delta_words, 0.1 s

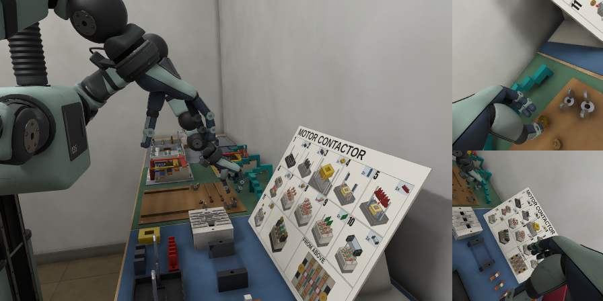R -81 91 478, -1 100 0, 89 0 46, 81, tips 13 -10 103, 18 89 104, 3 90 105, -11 90 102. L 9 359 946, 4 100 1, -98 4 -21, 19, tips 12 -24 104, 20 -56 105, 5 -55 105, -9 -34 56. Base. Camera 394, -1 23 97, 100 4 0

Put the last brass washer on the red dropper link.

R right 0 tipaway 0 L left 1 down 7 near 1 open 3t500503500i500498500m500498500r500500500 B500500500
